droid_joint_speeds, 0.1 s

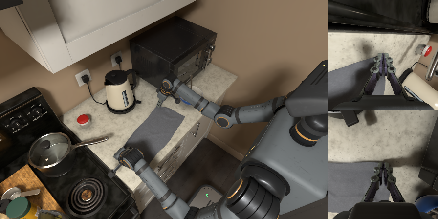R joints 41 -11 63 -8 -89 -3, 666 -118 937, 26 4 -96, 14 -99 0, 2. L joints 9 14 102 13 -73 102, 600 277 932, 62 0 -79, 78 15 61, 2. Torso joints 785. Camera 181 463 1816, 38 -50 -78, -76 -65 4

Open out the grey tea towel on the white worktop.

[0.02, 0.00, -0.03, 0.00, 0.01, 0.00, 1.00, 0.03, -0.01, -0.06, 0.00, 0.03, -0.01, 1.00, 0.000]
